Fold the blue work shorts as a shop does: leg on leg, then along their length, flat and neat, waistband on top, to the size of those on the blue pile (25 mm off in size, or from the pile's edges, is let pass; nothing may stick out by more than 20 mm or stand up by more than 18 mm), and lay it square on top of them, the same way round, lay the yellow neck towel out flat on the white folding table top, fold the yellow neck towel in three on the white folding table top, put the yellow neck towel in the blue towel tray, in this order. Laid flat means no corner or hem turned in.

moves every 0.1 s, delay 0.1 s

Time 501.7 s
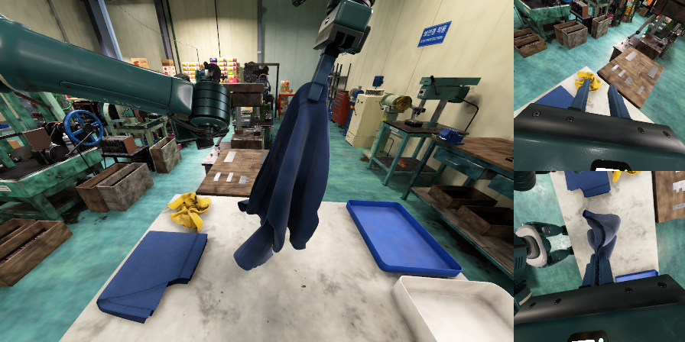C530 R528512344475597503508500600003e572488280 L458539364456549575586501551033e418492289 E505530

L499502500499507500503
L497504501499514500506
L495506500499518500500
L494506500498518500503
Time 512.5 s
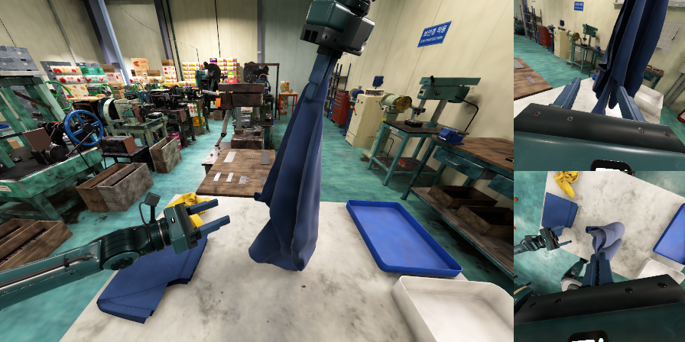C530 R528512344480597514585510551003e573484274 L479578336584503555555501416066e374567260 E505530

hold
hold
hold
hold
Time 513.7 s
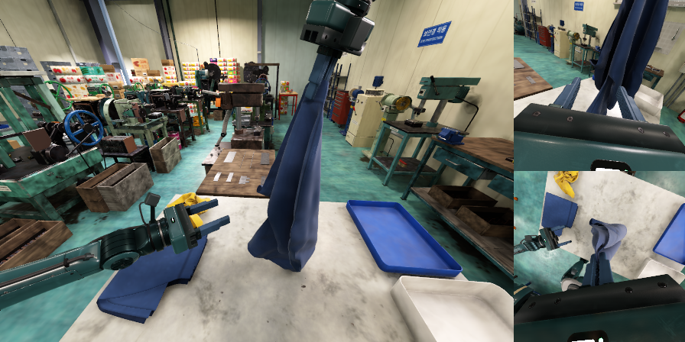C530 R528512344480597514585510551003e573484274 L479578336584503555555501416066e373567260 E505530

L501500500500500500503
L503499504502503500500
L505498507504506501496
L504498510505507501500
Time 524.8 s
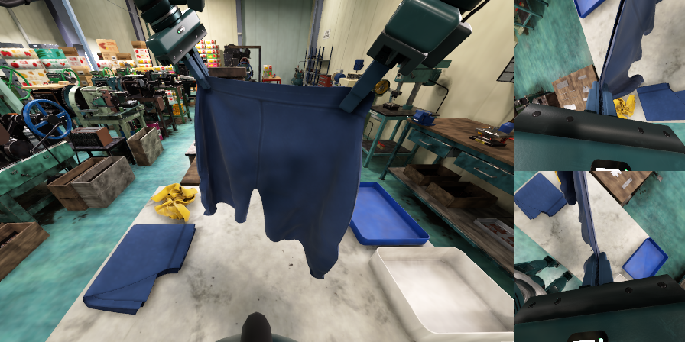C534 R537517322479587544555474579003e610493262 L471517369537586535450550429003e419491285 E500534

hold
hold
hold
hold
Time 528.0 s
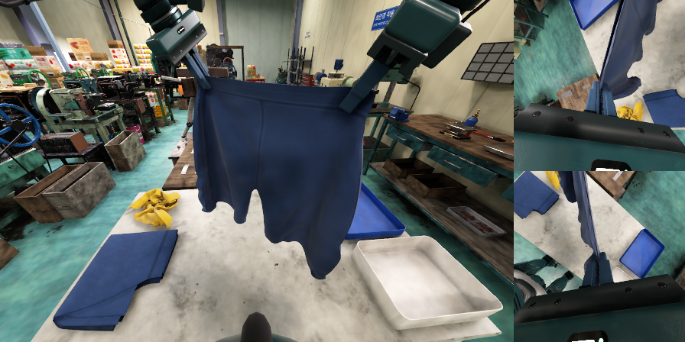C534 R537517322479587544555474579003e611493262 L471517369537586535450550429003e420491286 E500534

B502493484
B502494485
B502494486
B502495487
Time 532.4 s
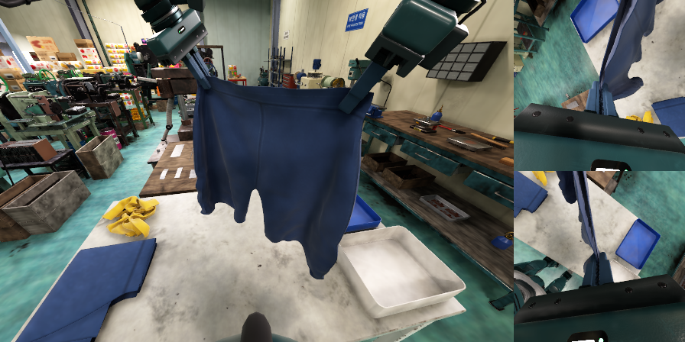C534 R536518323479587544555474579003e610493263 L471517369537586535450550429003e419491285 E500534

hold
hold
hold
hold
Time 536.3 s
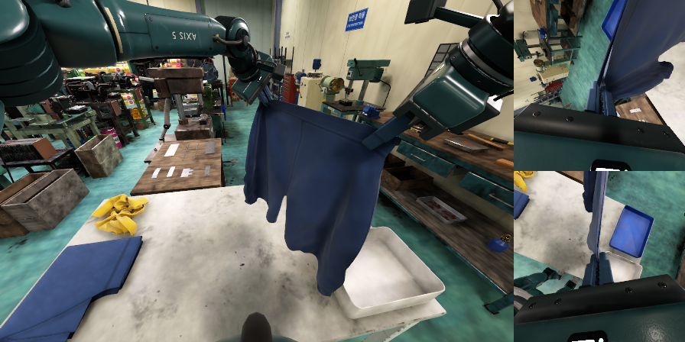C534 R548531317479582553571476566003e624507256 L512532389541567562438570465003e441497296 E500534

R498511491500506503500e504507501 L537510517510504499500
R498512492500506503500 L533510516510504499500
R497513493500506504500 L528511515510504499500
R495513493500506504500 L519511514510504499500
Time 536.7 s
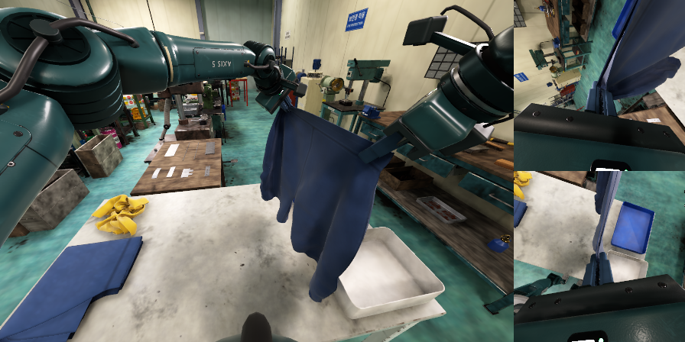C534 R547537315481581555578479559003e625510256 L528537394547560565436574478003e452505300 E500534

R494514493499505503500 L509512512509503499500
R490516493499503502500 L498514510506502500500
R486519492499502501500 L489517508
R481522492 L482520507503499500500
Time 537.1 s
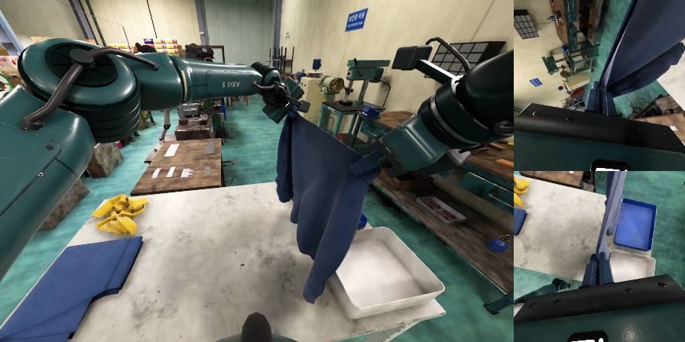C534 R544543315481580557583482553003e625510258 L532543396552554566436576488003e454510303 E500534

R477523492499501500500 L477522506502499500500
R475524492499501499500e481482517 L474523506502500500500
R474523491 L473523505e483501501
R474523490499500501500 L473523505501499501500
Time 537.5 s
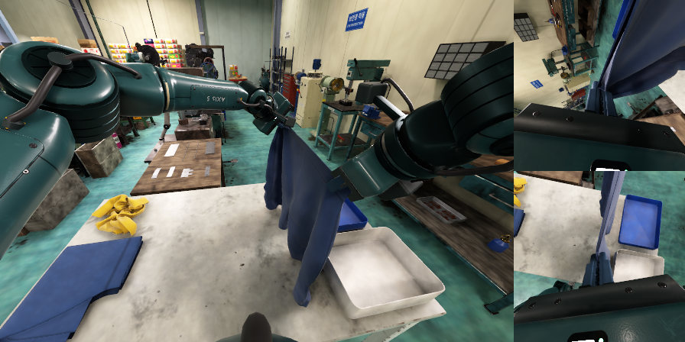C534 R535552314484580557584481550003e619505264 L525552395554554565436576490003e447510304 E500534

R475523490 L474520505
R475523490498499502500 L473522505501498502500
R475524490 L471523505501498502500
R475525489497499502500 L470522504501499502500
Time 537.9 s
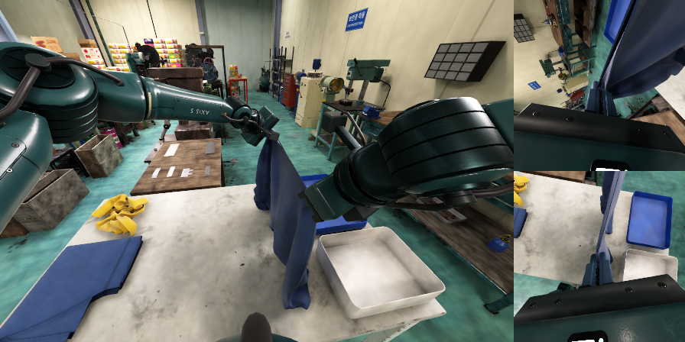C534 R525561313482580557585484550003e609499273 L516562394553555564434575490003e440510304 E500534

R475524489e471494523 L469522504501499502500
R474525489498498502500 L469522504501498503500
R474525489498498502500 L469522504500498502500
R474525488497499503500 L469522503501498502500
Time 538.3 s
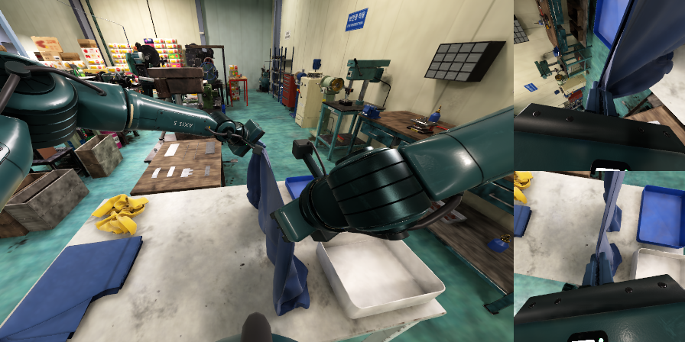C534 R515571311480581556585486550003e597497284 L505571392552558563432573490003e432512304 E500534

R474524488e465503523 L468522503501498502500
R474525487498499502500 L469522503501499502500
R474525487498498502500 L470522503501499502500
R473525488497498502500 L470524504501499502500
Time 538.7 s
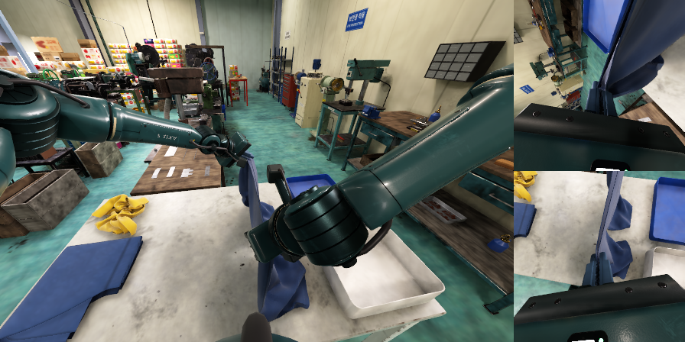C534 R504581309478581555586489550003e582500294 L494581390551560562430571490003e424515303 E500534

R473524488496499502500e466513517 L471523505501498502500
R474525488495499502500 L470523504500498502500
R473527488495498502500 L470522503
R473528488495498502500 L470523504501499501500
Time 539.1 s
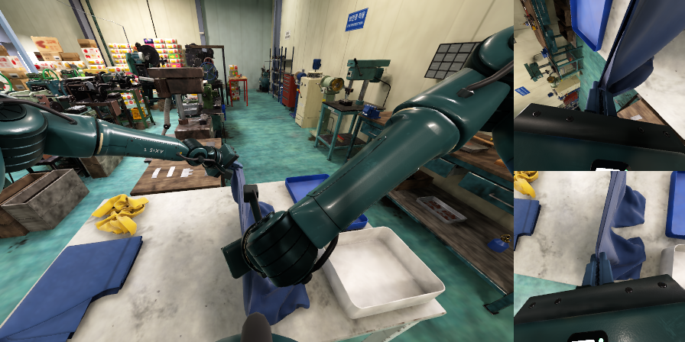C534 R493591307476582552586493550003e568506301 L483591389550562560428569489003e416520303 E500534

R473527488496498502500e469521511 L471524504501499502500
R473527488496498502500 L470524504501499502500
R473527487495498502500 L470524502
R474527487495499502500e473523506 L470524502501499501500
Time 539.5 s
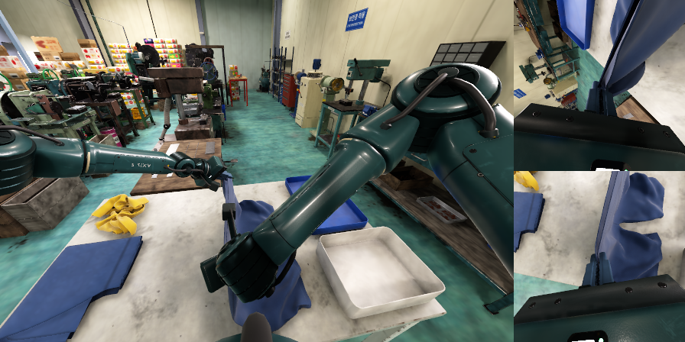C534 R482602306474583549586497551003e555515306 L472602387549564559427567489003e408529301 E500534

R474527488495499502500 L471524502
R475525488495499503500 L472523502501499502500
R475524487495498503500 L474522502501499502500
R477523487496498502500e479520500 L476520502
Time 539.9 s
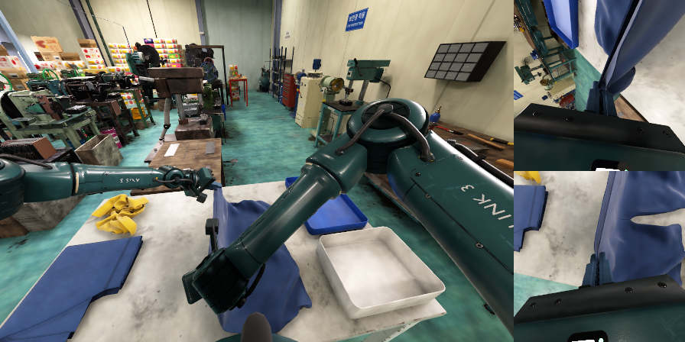C534 R472612304472585545586502550003e545524308 L462612385549565558425566489003e400540297 E500534

R478522488496498502500 L476519503501499501500
R480519488495498502500 L478517503501499502500
R484516489495499502500e492521501 L481514504
R491510490 L489507505
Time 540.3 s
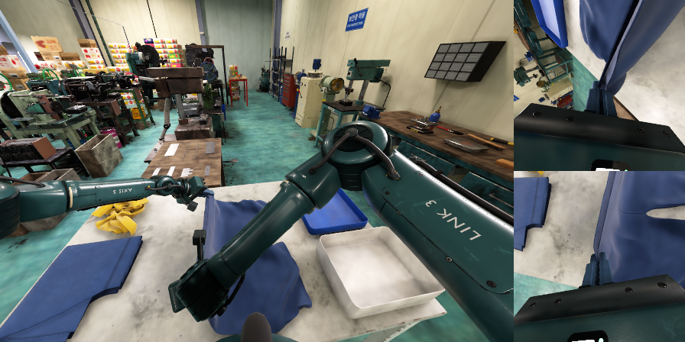C534 R464620302470586542586506551003e538532308 L454620384548567557424564488003e395548294 E500534

hold
hold
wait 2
E500506
E500521
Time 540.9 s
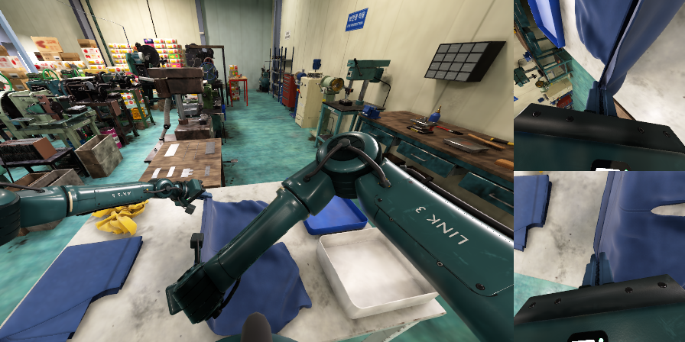C534 R462622302469586541586507550003e537536308 L452623383547567557424564488003e394551293 E500534

E500534
E500534
hold
hold
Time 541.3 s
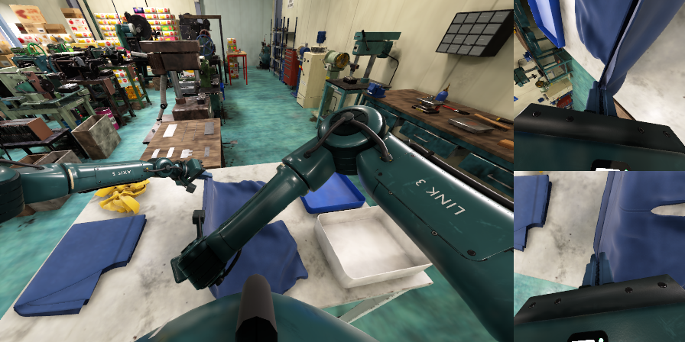C541 R462619303469586541586507550003e537534309 L452620384547567557424564488003e394548294 E500541

hold
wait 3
R499501492 L497497506
R496503494 L496500503
R494506497 L495503500
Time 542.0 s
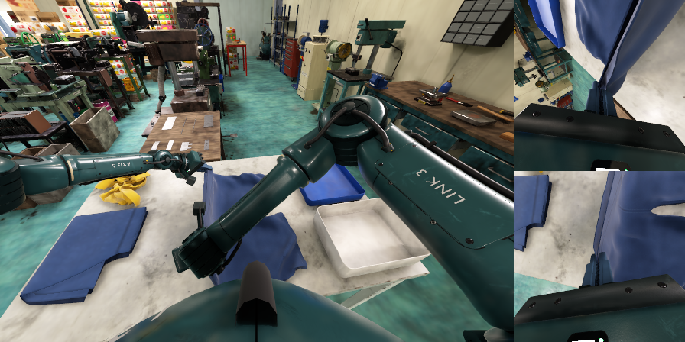C542 R462619303469586541586507550003e537533310 L452620385547567557424564488003e394548294 E500542

L496503500
hold
R499500496
hold
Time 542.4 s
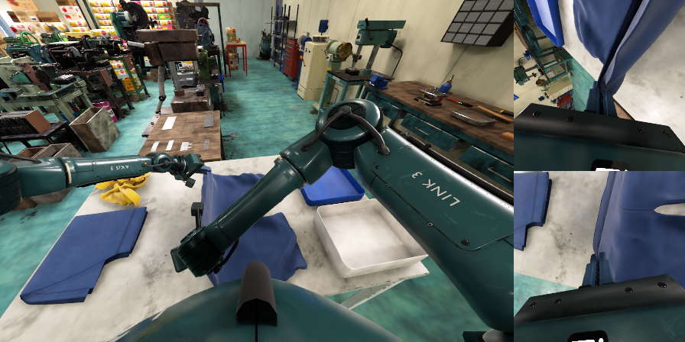C542 R461621304469586540586507551003e536535310 L451621384547567558424564488003e394548293 E500542

hold
R500500497
R501500497 B500501500
R502500497 L501498502 B500502500
R502501497 L503499503 B499503500
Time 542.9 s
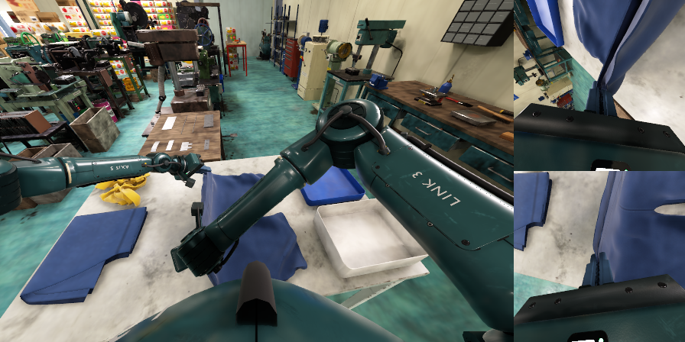C542 R461620304469586540586507551003e536535310 L451621384547567558424564488003e394548293 E500542

R503501497 L504499503 B499504500
R505500497 L505499503 B499505500
R506500498 L505498503 B499506500
R507501498 L506499503 B499507500
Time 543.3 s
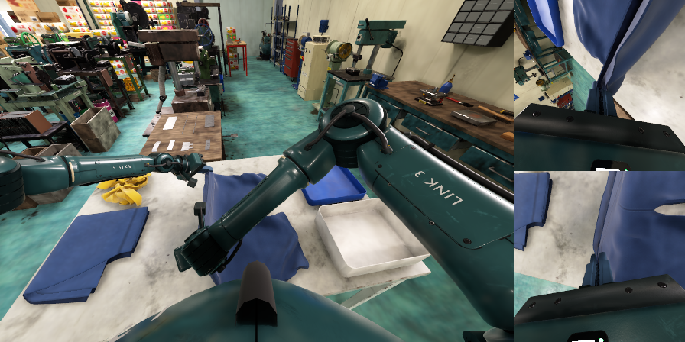C542 R463620304469586540586507551003e538534310 L453621384547567558424564488003e395548295 E500542

R508501498 L508499503 B499508500
R509500498 L509498504 B499508500
R510500498 L509498504e509494508 B499509500
R511500499 L510498504 B498510500
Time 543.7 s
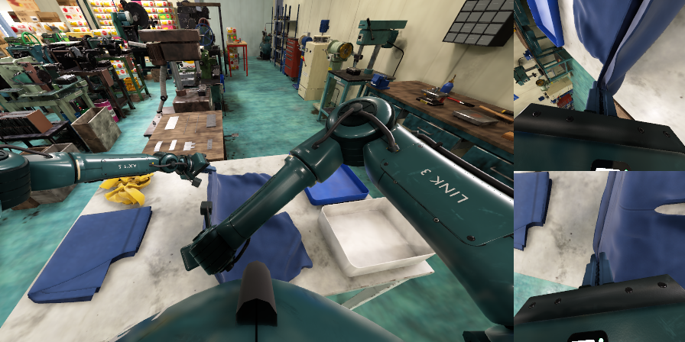C542 R466621304469586540586507551003e541534311 L456621385547567558424564488003e397546296 E500542

R511500499 L511499504 B498511499
R511500498 L511499504 B498512499
R513500498 L513499504 B498513500
R514500499e512495502 L513499505 B498514500
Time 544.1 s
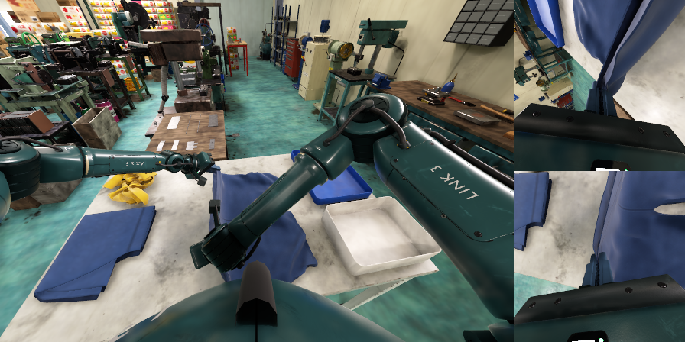C542 R470620305469586540586508551003e545533312 L460621385547567558424564488003e400544299 E500542

R515500500 L514498505 B498514500
R515501499 L515498505 B498515500
R515501499 L515499505 B497515500
R516500499 L515499505 B497515500
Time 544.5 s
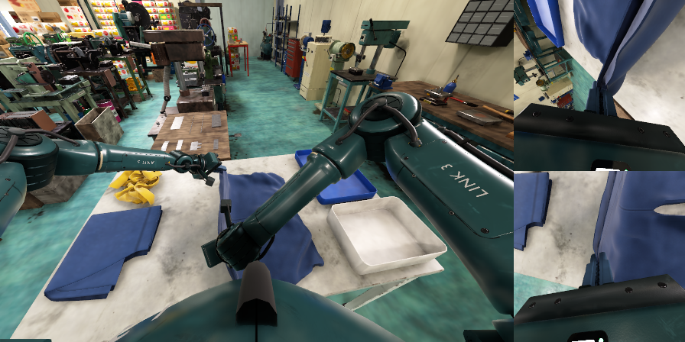C542 R477621306469586540586508551003e551533312 L467622386547567558424564488003e407542303 E500542

R517500499e515495500 L516499505 B497516499
R518501499 L516498505 B498517499
R517501500499499500500 L516498506 B498517500
R517500500 L516498506 B497517500
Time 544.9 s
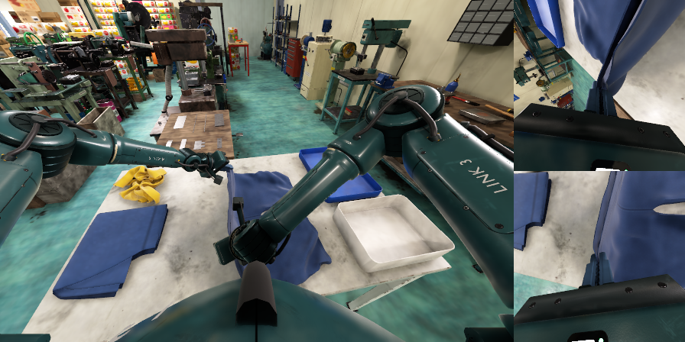C542 R484620307469586540586508551003e557531312 L474620387547567558424564488003e414538306 E500542

R518500500 L517499505 B497517500
R519500500e518496499 L518498505 B497518500
R519500500 L518498506 B497518500
R519501500 L517499506 B497518499
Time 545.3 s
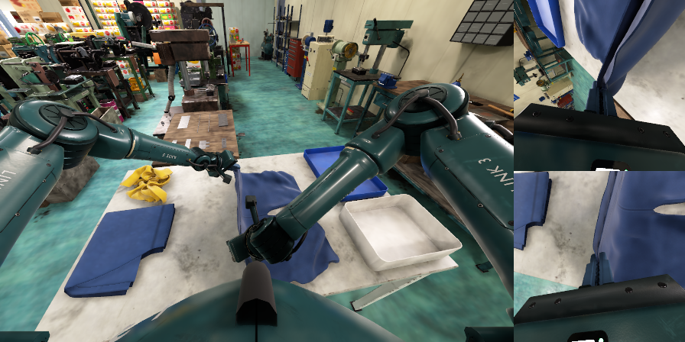C542 R491621308469586540586508551003e564530312 L481621389547567558424564488003e423535309 E500542

R519501500e519497497 L517500505 B497518499
R519500500 L518498506 B497518500
R518500500 L518499506 B497518500
R517500500e518496496 L517499505 B498517500
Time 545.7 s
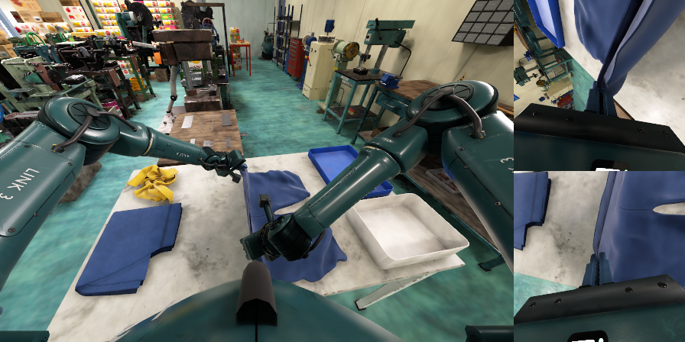C542 R499621310469586540586508551003e572529311 L489621390547567558424564488003e431534311 E500542

R518501500 L517499505 B498517500
R518500500 L517498506 B497517500
R518500499e518496494 L517499505 B497517499
R517500499 L516498505 B497517499
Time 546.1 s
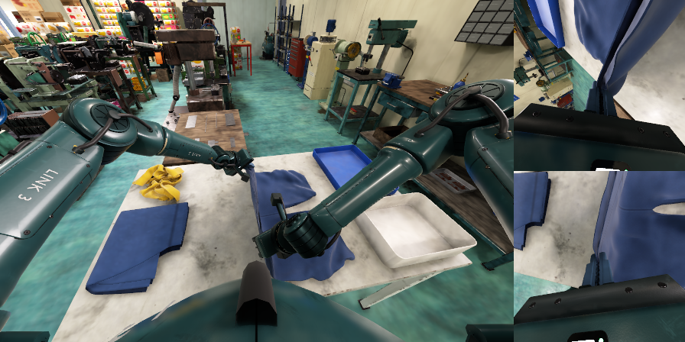C542 R506621311469586540586508551003e580528309 L496621391547567558424564488003e438535312 E500542

R517501500 L515499505 B497516500
R516501500e516496493 L515499505 B497515500
R515500499 L515499505 B498515500
R515500499 L515499505 B498515500
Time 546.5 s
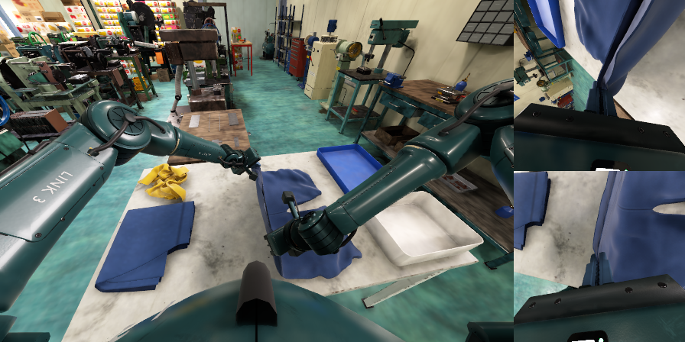C542 R513620312469586540586507551003e587526307 L503620392547567558424564488003e443536312 E500542

R514500499 L513499505 B498514500
R513500499e513496494 L512499505 B498513500
R513500499 L512499504 B498512499
R512501499 L511499504 B498511499
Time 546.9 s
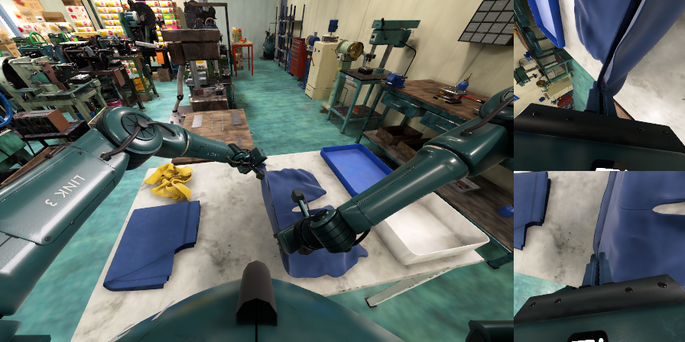C542 R518620313469586540586507551003e592525304 L508621393547567558424564488003e447539312 E500542

R511501499 L510500504 B498510500
R510500499 L510498505 B499510500
R509500498e508496494 L508499504 B499509500
R509501498 L507499504 B499508500
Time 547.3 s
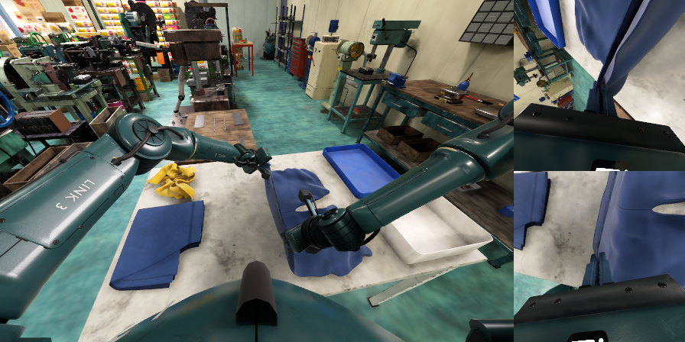C542 R523621314469586540586507551003e597525301 L513621394547567558424564488003e450541312 E500542

R507500498 L507499504 B499507500
R506500498 L506498503 B499507500
R505501498 L505499503 B499506500
R504501498 L503499503 B499504500
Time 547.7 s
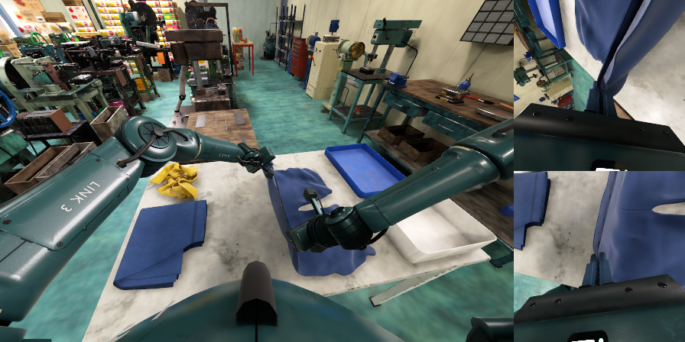C542 R526620314469586540586507551003e599523299 L516621394547567558424564488003e452542312 E500542

R504500497 L502499503 B499503500
R503500497 L502499503
R501500497 B500501500
hold
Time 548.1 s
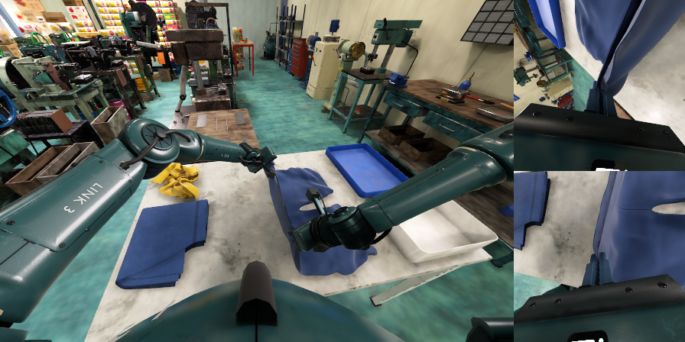C542 R527620314469586540586507551003e601523298 L517621395547567558424564488003e453543312 E500542

hold
hold
R493505499500500498500e493510507 L493506499500500501500
R486511497501501496500e485520514 L485512498499500501500
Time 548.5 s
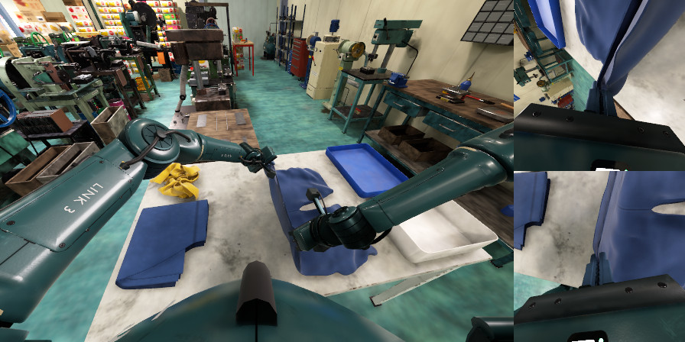C542 R527620314469586540586507551003e601523298 L517621394547567558424564488003e453543312 E500542

R481516495501501494500e479528518 L478516497499500501500
R478517494500501494500e477532517 L476517497499501501500
R476518494500501495500e477536515 L476516497499501502500
R476519494500501495500e478540511 L476517497
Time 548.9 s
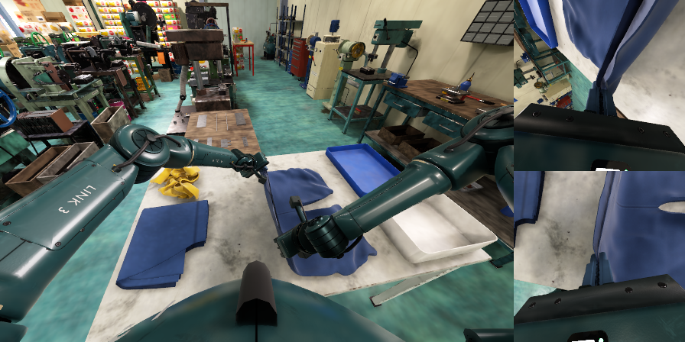C542 R519627313477588541587499550003e593534305 L509628393546568556423562488003e448546312 E500542

R475519494501500495500e475539509 L475517498499500502500
R474519493501500495500 L473519498499500502500
R474518493500501495500 L472518498499500502500
R474518493500501495500 L471518497499500501500
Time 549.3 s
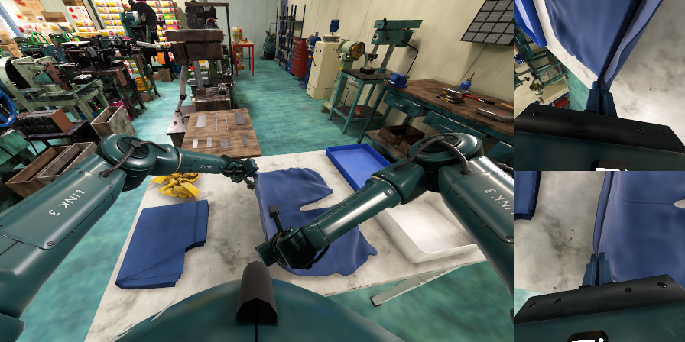C542 R510634312483589543587493549003e582548309 L500634392545570555421560488003e440550312 E500542

R474517493500501495500 L472516498499501501500
R473516493500501494500 L472515498499501502500
R473514493500501495500e459514501 L471514497499500502500
R473513493499502495500 L471512496498501502500
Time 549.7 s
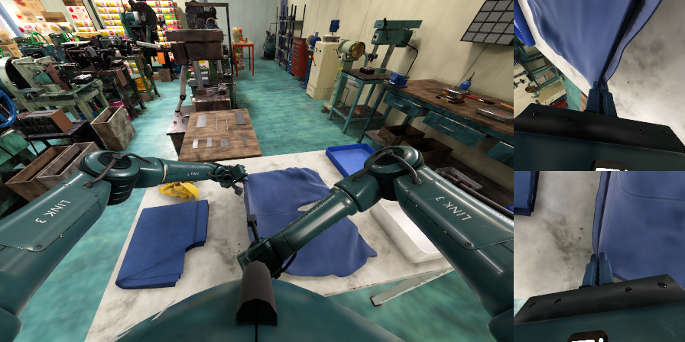C542 R500641310491590544587486547003e566556311 L488641390544572553420558487003e430558309 E500542

R473513492499502496500 L470513496498501503500
R471513492499502496500 L469513496498501503500
R470512492499502496500 L469512496498501503500
R470511492499502495500 L469511497498501502500
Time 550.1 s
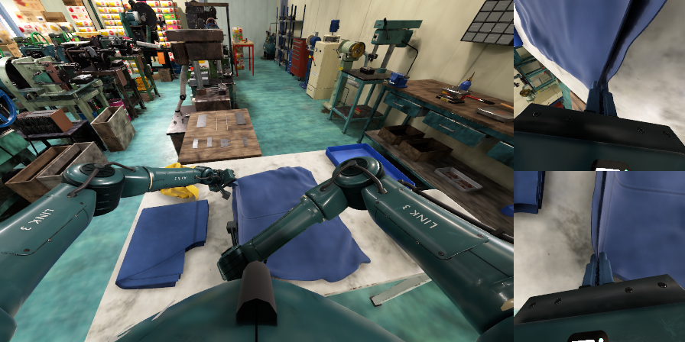C542 R489646308498590543587481545003e552561310 L476646388543575550418555487003e422562306 E500542

R471510492499502495500 L471511497498501502500
R473509492499502496500 L473510498497501503500
R475508492499502496500 L476508498497501503500
R478508493499502496500e478518485 L480507498498501502500
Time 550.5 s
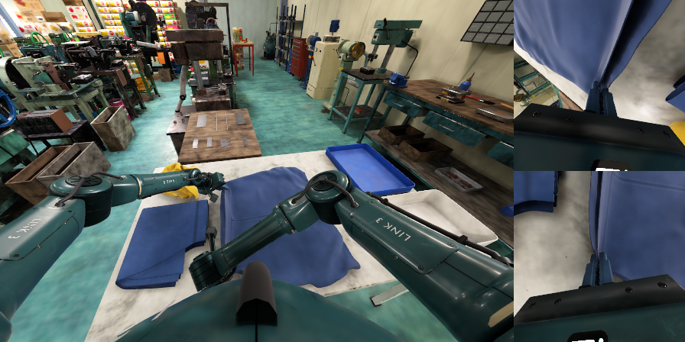C542 R478650306506590543587475542003e538567305 L464651386541579546416552487003e417567302 E500542

R486505494 L487504499
hold
R499500497500500500500
hold
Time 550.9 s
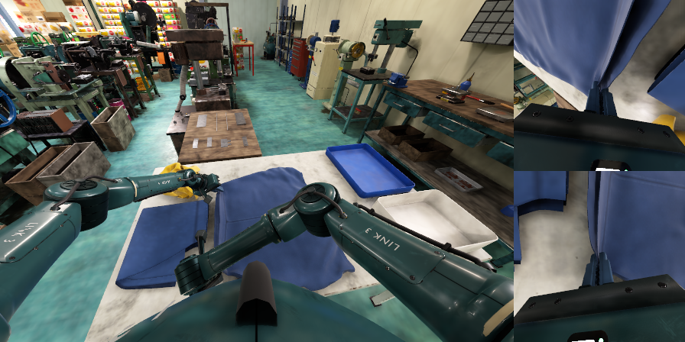C542 R472652305510590542587472540003e532571302 L459653385540580544415550487003e414568301 E500542

hold
hold
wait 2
R499500497499500500519 L500499502500499500519
hold
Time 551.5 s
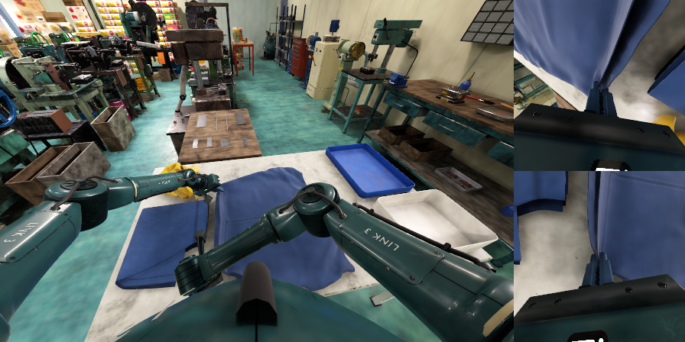C542 R472652305510590543587471540003e532571301 L459653385540580544415550486003e415568301 E500542

hold
hold
hold
hold
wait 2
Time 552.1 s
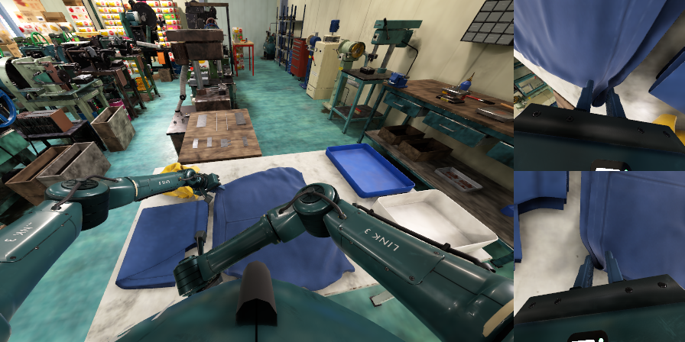C542 R472652304510590542587472540022e532571301 L459653385540580544415550486022e415568301 E500542

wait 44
R496490493500500500505 L494489495500500501505
R492478487500500500511 L488479488500500501511
R491471484 L483472484e469467495
R494471487500500500504 L484474483500500499500
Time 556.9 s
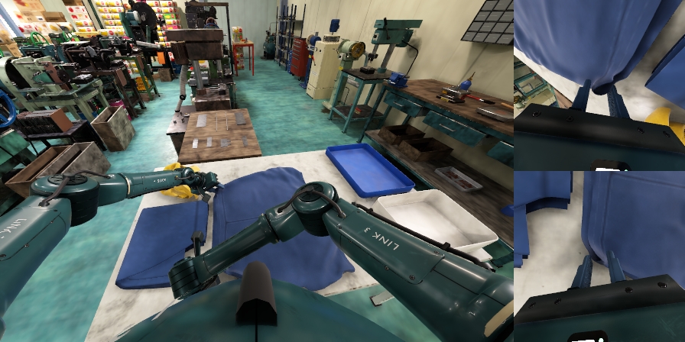C542 R471649302510590542587472540027e530570301 L457650384539581544414549486031e410563301 E500542

R499474493499499500500 L486475488498497499500
R504477499498498500500 L487477490497493499505e486469497
R511478502497498501500 L487478491496491499500
R517479504497498501505 L488480490495491499500
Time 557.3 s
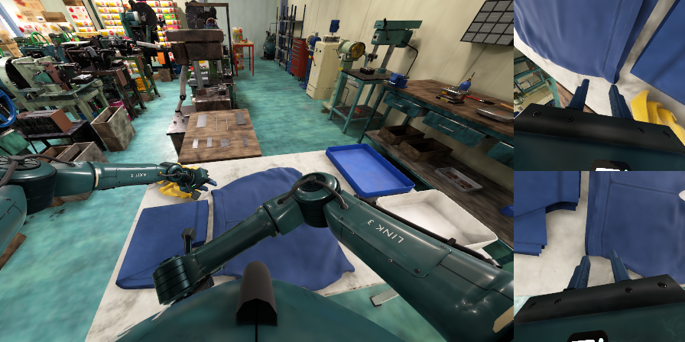C542 R469637298509591541587473542036e531565304 L450639378538581545415550481038e401550299 E500542

R523479506497498500500 L488480490495491499500e488479493
R527480507497497500500 L490479490496491499505e486484490
R532480508497498500500 L489480491496491499500
R536479510497498501505 L489479492496491499500e486490488
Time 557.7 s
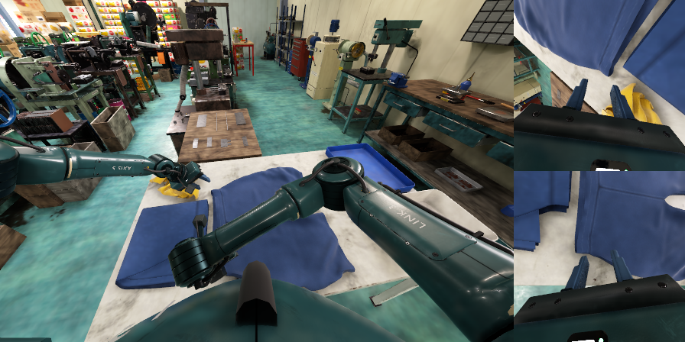C542 R478628300507593537585475546041e542559309 L445630373533583545420549467043e396540296 E500542

R541481510497498501500 L489481491495491499500e485496487
R544482511497498500500 L489480492495491499505
R546483511497498500500 L490480492496491499500e490491490
R548485511497498500505 L490482491496491499500
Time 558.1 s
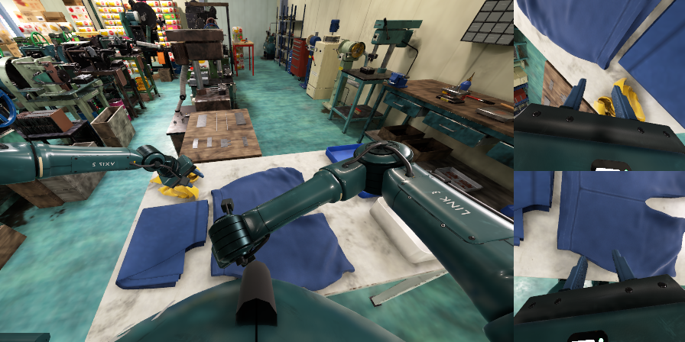C542 R495620304504594534584478549046e561552312 L441621370528586543426548453048e390537291 E500542

R549485511497498500500 L491482492496491499500
R549485510497498500500 L491482493496491499505
R550485510498497500500 L492483492495491499500
R552485510497497500505 L492482492495491499500
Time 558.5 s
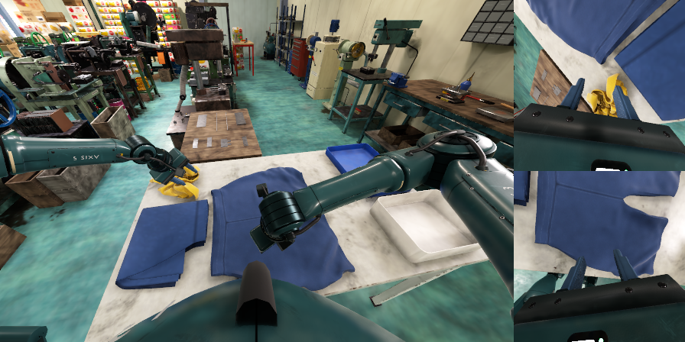C542 R515613309503595530583481553051e586545308 L437613366524588542434546441053e386532287 E500542

R552485510497498500500e557483465 L493483492496491499500e497495496
R553485511497498501503 L491483493496490499505
R551486511497498500500 L491485493496491499500
R550487510497498500500 L491485494496491499500
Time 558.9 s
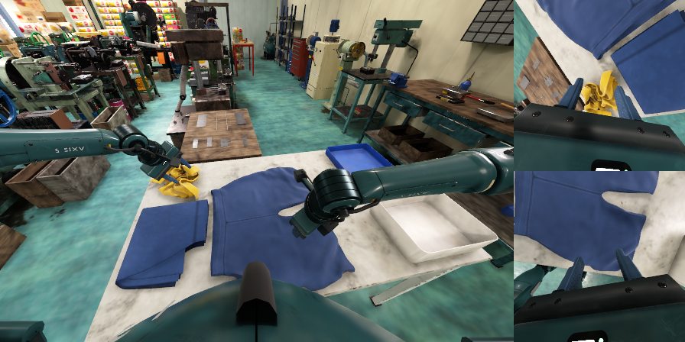C542 R537607313501597526581484557059e610539293 L434606363520590539443543430058e384529283 E500542

R546488510497498500500 L492487494496491499500e499490496
R544488509497498500505 L493486495496491499505
R541488509497498500500 L493487495495491499500
R538489509497498500500 L493487495495491499500
